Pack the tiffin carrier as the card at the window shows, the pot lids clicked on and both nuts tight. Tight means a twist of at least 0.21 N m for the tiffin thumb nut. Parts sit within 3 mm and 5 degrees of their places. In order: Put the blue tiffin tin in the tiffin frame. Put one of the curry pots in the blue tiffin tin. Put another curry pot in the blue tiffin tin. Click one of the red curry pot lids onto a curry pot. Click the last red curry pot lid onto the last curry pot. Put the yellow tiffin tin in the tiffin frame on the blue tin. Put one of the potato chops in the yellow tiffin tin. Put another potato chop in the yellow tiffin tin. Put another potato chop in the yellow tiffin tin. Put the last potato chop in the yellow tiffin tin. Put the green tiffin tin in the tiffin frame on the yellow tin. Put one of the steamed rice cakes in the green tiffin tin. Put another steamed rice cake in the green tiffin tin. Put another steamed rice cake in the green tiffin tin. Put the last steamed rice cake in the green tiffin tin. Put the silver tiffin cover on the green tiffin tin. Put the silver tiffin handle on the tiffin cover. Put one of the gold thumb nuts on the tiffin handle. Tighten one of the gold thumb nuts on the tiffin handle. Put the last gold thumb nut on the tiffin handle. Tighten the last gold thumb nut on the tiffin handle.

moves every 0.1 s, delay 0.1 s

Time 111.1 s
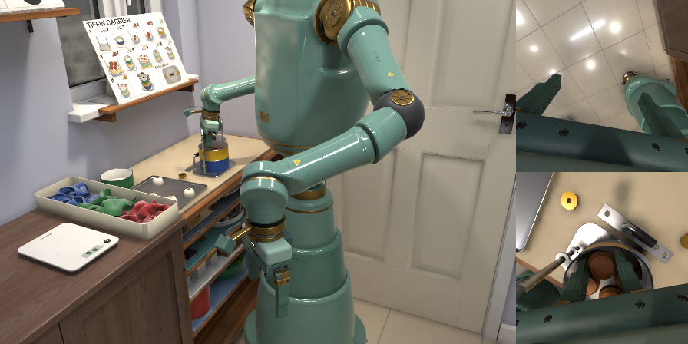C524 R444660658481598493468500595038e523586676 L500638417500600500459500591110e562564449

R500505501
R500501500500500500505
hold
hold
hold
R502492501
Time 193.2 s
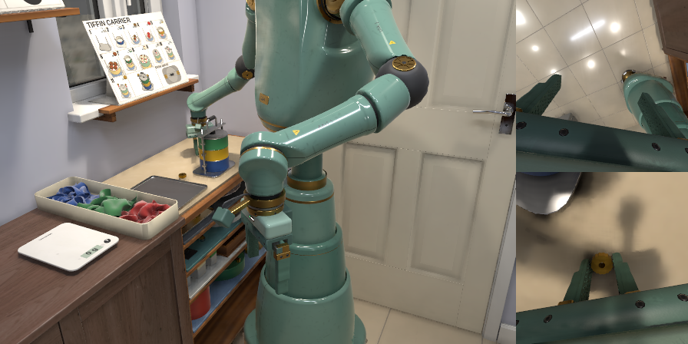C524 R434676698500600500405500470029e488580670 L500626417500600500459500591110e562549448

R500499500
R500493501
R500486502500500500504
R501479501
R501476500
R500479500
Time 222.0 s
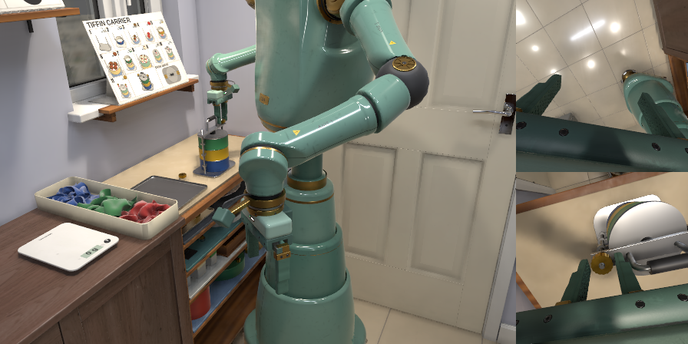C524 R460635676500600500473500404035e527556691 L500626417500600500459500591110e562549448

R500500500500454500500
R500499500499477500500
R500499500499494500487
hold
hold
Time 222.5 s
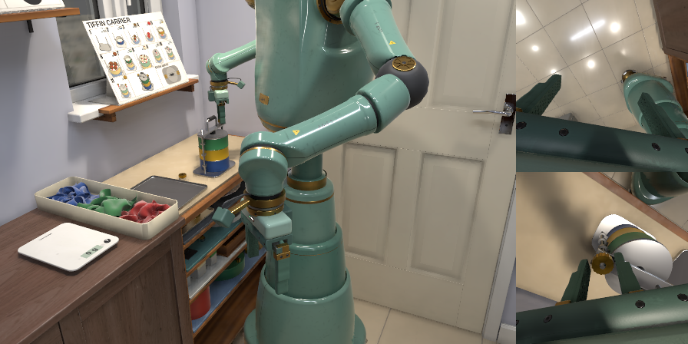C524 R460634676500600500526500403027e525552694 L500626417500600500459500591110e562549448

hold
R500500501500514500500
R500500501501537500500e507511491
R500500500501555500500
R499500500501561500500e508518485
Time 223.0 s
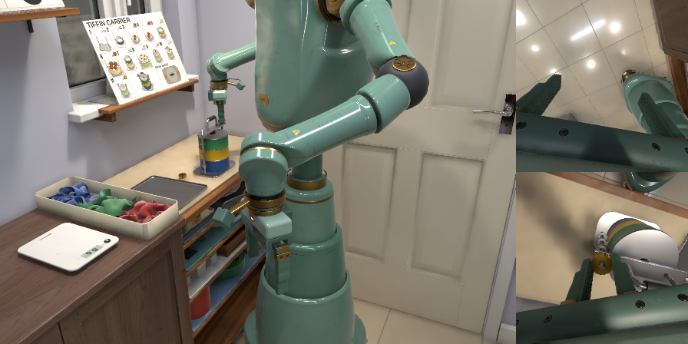C524 R460634676500600500481500402027e527556691 L500626417500600500459500591110e562549448

R499500500500562500500
R499500500500561500500e507517484
R499500500501562500500
R499500500501562500500e505517483
R499500500500561500500
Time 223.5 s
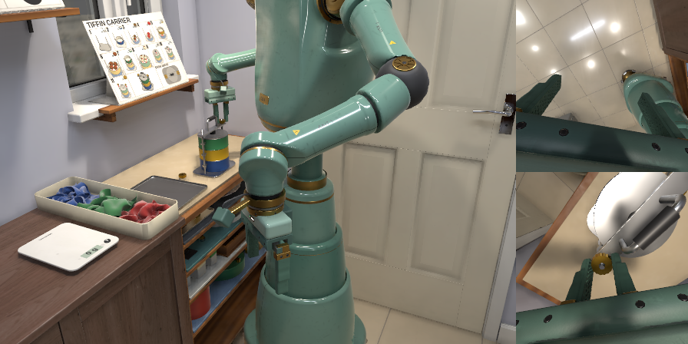C524 R460635676501600500407501463027e530563685 L500626417500600500459500591110e562549448

R500501500500561500500e504518480
R500501500500562500500
R500501500500562500500e502518479
R500501500500562500500
R500501500500562500500e499517477
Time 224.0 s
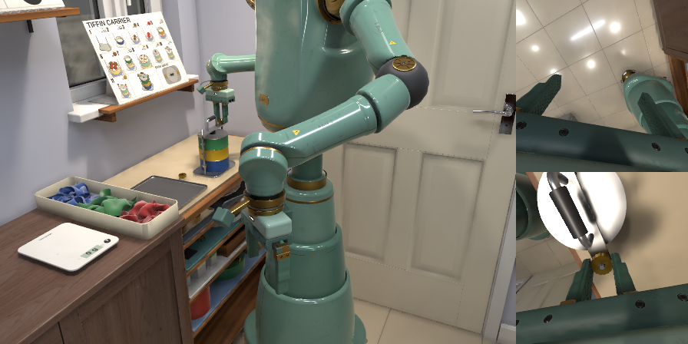C524 R460635676500600499426501567027e532571676 L500626417500600500459500591110e562549448

R500501500500561500500
R500501500500562500500e497518474
R500501500500561500500
R500502499500561500500e493518472
R500502499500562500500
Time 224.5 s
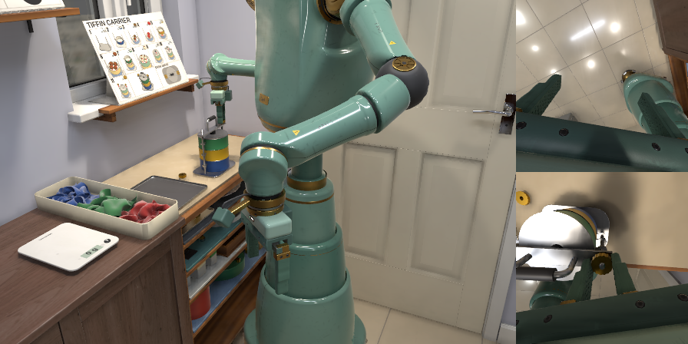C524 R460635676500600499527501596027e531580664 L500626417500600500459500591110e562549448

R500502499500562500500e489517468
R500502499500562500500
R500502499500562500500
R500502499500548500500
R500502499500524500500
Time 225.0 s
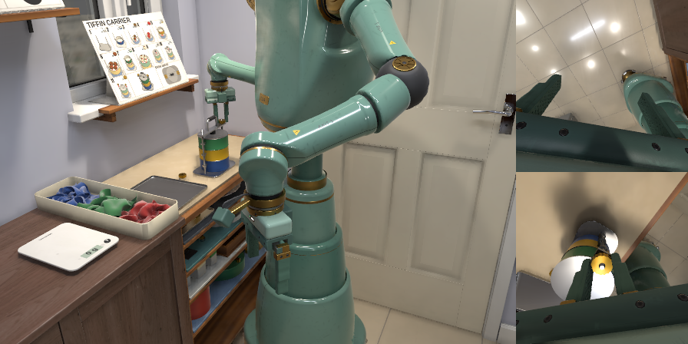C524 R460635676500600500598500519027e526588648 L500626417500600500459500591110e562549448

R500502499500507500515
R500502499500501500508
hold
hold
hold
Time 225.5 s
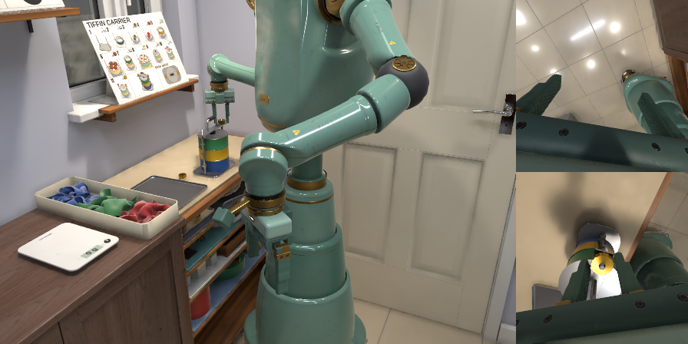C524 R460635676500600500600500507035e524589644 L500626417500600500459500591110e562549448

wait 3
R500492500
R499484500500498500500
R494481497500490500500
R488484493500480500500
R483491490500472500500e490500511
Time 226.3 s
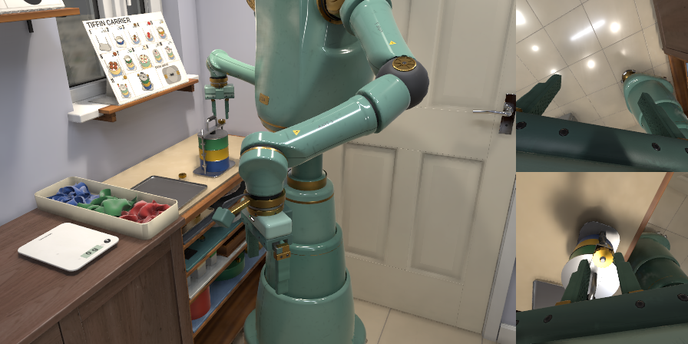C524 R459629675499600500599501517035e523589647 L501626417500600500459500591110e562549448

R481498489500467500515e489499512
R480503489500465500500
R479506490500465500500
R479508490499465500500
R480508489499466500500
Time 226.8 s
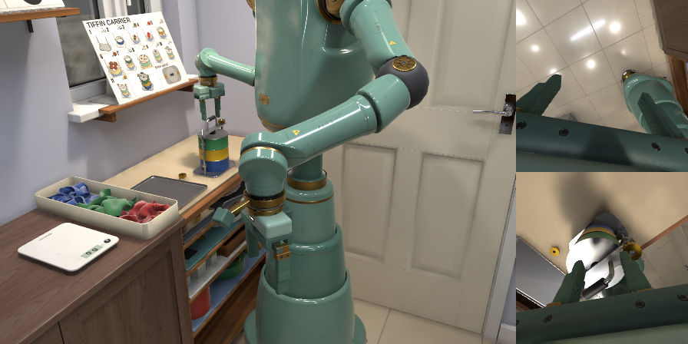C524 R448630669500600500572500570050e517588654 L501626417500600500459500591110e562549448

R480509487500466500500
R481510486500465500500e487498510
R481511486500465501500e486498509
R482512486499465501500e487498509
R483514487500465500500
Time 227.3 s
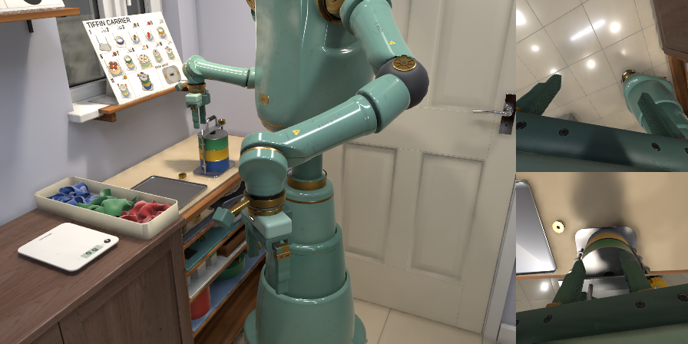C524 R438635662500600500517500599050e509587660 L500626417500600500459500591110e562549448

R484515487500465500500
R484515488500465501500
R484516488499466501500
R485517487499466500500
R486518486500465500500
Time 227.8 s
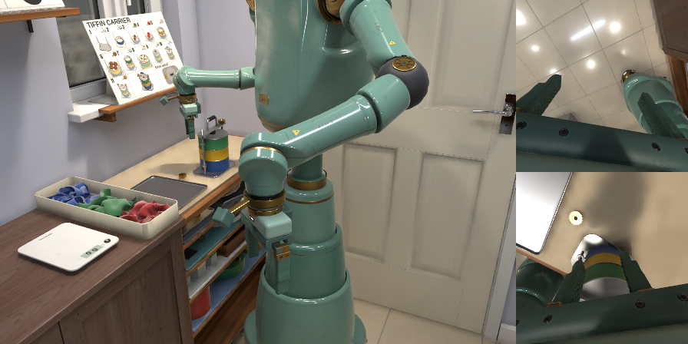C524 R431643656501600500461500592050e502585664 L500626417500600500459500591110e562549448

R487519486500465501500
R488520486500465501500e485499499
R489520486499465501500
R490522486499465500500
R493525486500466500500
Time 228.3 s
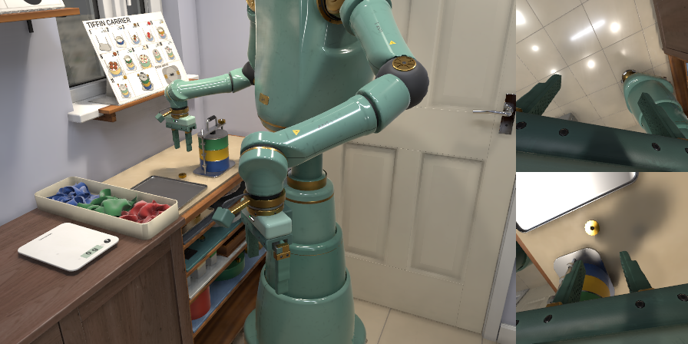C524 R424653648501600500414501550050e493584664 L500626417500600500459500591110e562549448

R496528486500467501500
R500529487500471501500
R502527489500478501500
R502520492500488500500
R501513496
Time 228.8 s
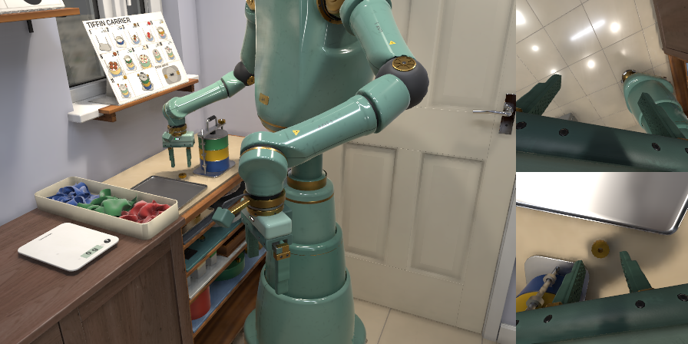C524 R423669641501600501400501496050e485585661 L500626417500600500459500591110e562549448

hold
hold
hold
hold
R500506501
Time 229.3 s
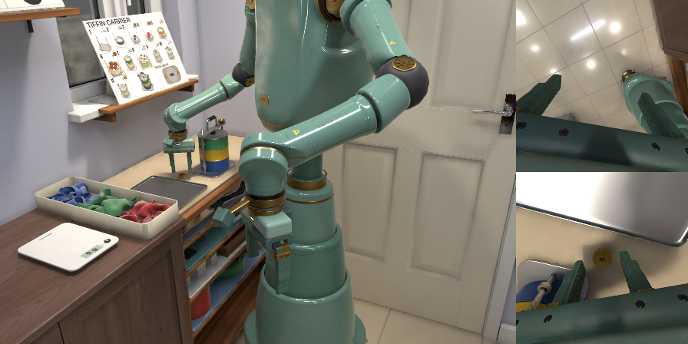C524 R423671640501600501400501495050e485585660 L500626417500600500459500591110e562549448

R501512501
R501513500
R500510500
R500505499
hold
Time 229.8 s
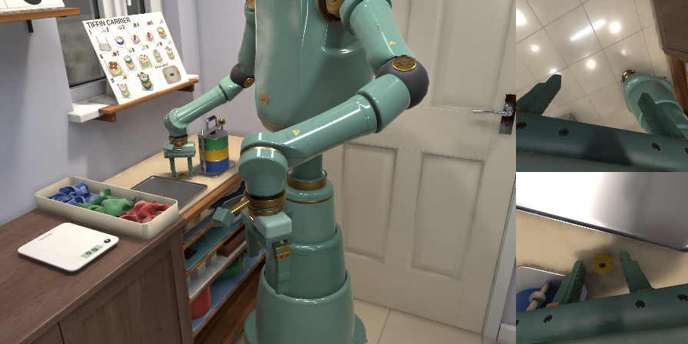C524 R423676640501600501400501496050e483585657 L500626417500600500459500591110e562549448

R500500500
hold
R500500500499500501472
hold
R501500501500500500500
hold
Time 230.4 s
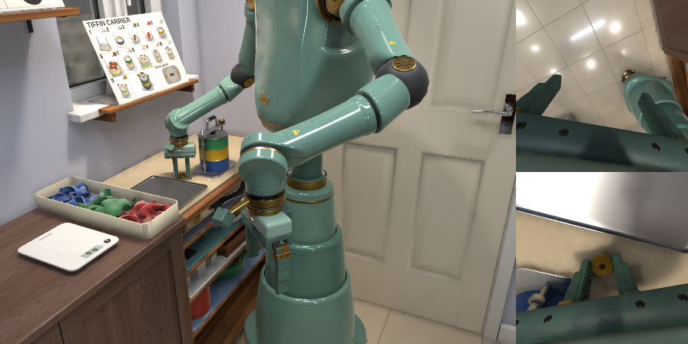C524 R423677640500600500400500496028e484585658 L500626417500600500459500591110e562549448

R500496500
R500489500
R500482501
R501476501
R501477501e508498508
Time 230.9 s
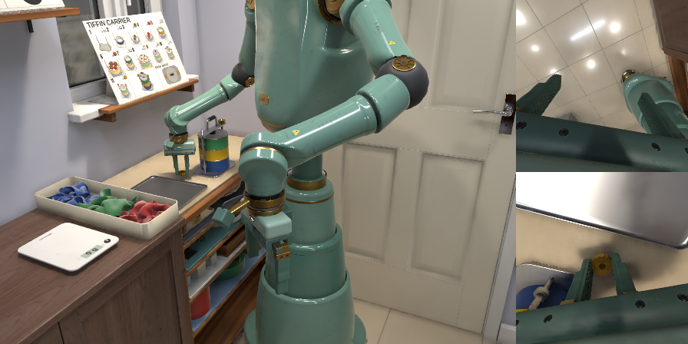C524 R423673640500600500400500496027e485585660 L500626417500600500459500591110e562549448

R501484500
R500492500
hold
hold
hold
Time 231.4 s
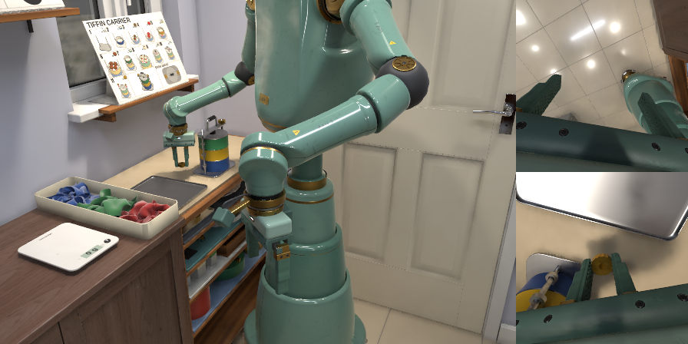C524 R423665641500600500400500496027e487584662 L500626417500600500459500591110e562549448

R500492499500494500500
R500484499500486500500
R502473500500477500500
R504465501500469500500
R507461502500465500500
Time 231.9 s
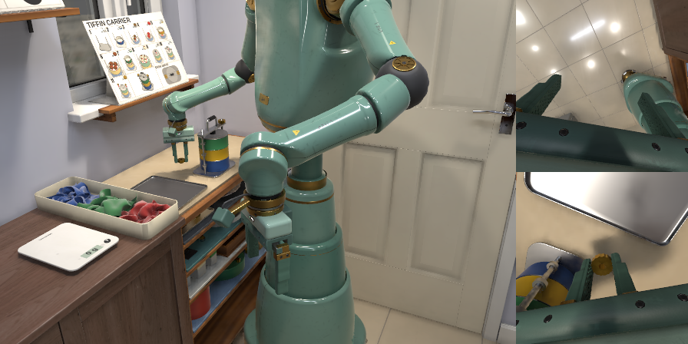C524 R423659640500600500403500477027e487582667 L500626417500600500459500591110e562549448

R511462503500464499500e502480528
R515464504500463499500e504478528
R518466504500463499500e504475529
R520468504500463499500e504473528
R520470503500463499500e503472526
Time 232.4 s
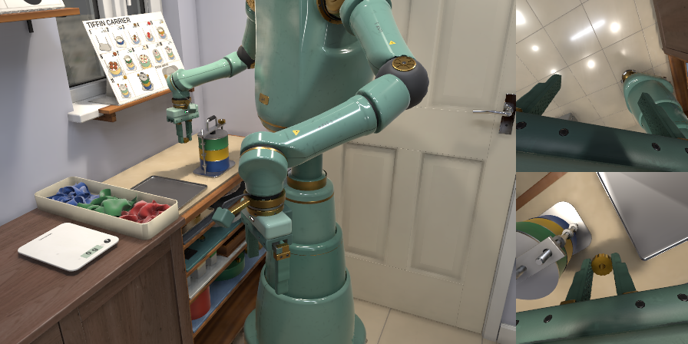C524 R430638642499600501441500419027e489568685 L500626417500600500459500591110e562549448

R520469503499463499500e502470525
R520469503500463499500e502469523
R519471503500464499500e502470520
R517476503500466499500e502474516
R514484503500472500500
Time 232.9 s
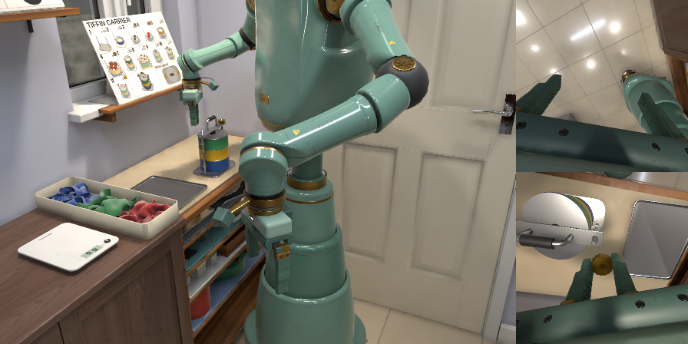C524 R439624644499600500497500400027e490556694 L500626417500600500459500591110e562549448

R511492502500479500500
R507500502500487500500
R504505501500494499500
R501505501
R500502500
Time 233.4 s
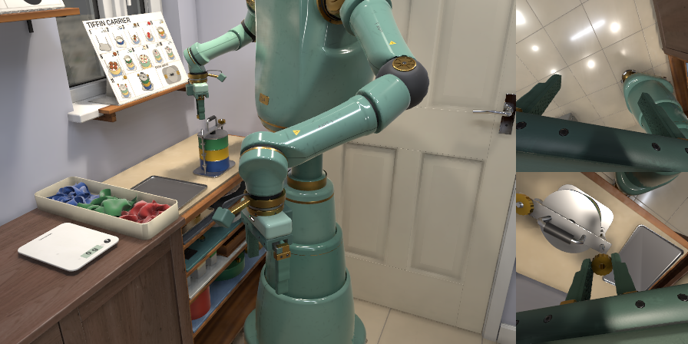C524 R444621645500600500530500405027e492550698 L500626417500600500459500591110e562549448

hold
hold
R500507499
R500514499
R500518499
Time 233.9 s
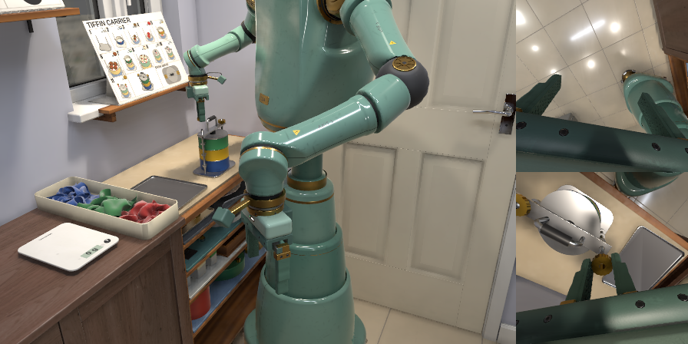C524 R444624644500600500530500405027e492551697 L501626417500600500459500591110e562549448

R500517499e507514493
R501514500
R501510501
R501506500
hold
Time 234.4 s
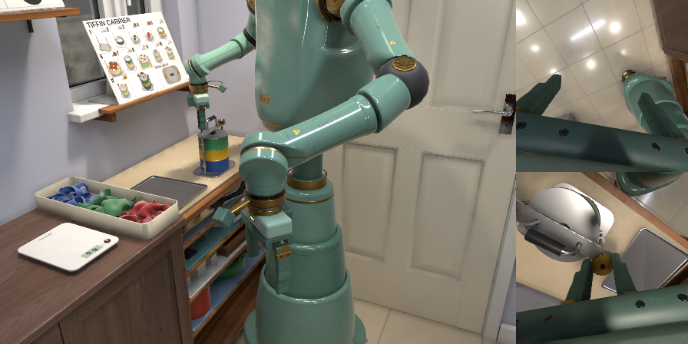C524 R445630644500600500530500405027e494557694 L501626417500600500459500591110e562549448

hold
R500502501
R499500502
R499500502500500500500
R499500502
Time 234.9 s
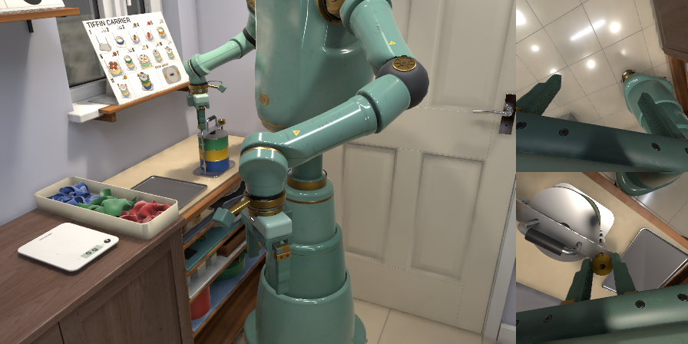C524 R444630645500600500530500405027e494556694 L500626417500600500459500591110e562549448

hold
R500500500
R500500499
R500500499
R501500499
R501500500
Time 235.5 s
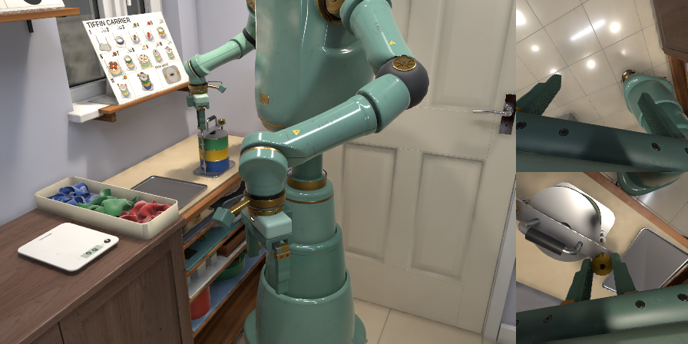C524 R444630645500600501530501405027e494557694 L500626417500600500459500591110e562549448

R501501501
R500501502
R499500501
R498500500
R499501500
